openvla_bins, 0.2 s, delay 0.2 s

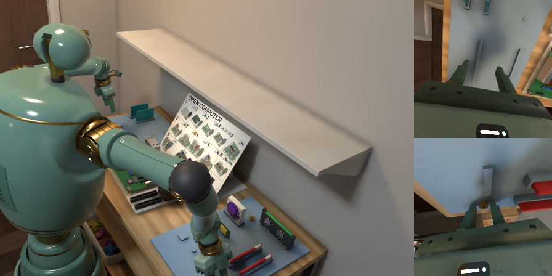R 40 443 1078, 22 95 20, 72 -30 63, 30. L -453 -148 1685, 5 77 63, 58 49 -65, 60. Base. Camera 964, 11 -84 -53

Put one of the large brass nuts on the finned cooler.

129 127 128 128 128 128 72 128 128 128 128 128 128 138 128 128 128
